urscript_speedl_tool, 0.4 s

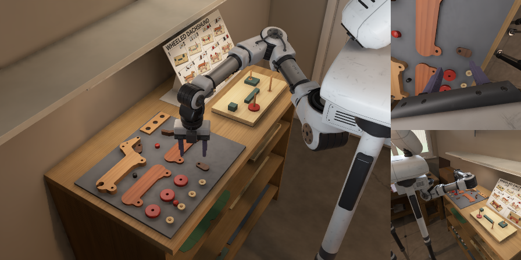R -19 865 926, 1 100 0, 100 -1 -8, 62. Base. Camera 956, -1 64 77, 100 1 0

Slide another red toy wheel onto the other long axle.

speedl(in_tool([-0.126, -0.077, 0.056, 0.01, 0.01, -0.03]), a=5)
rq_move(110)
set_base([0.000, 0.000, 0.000])
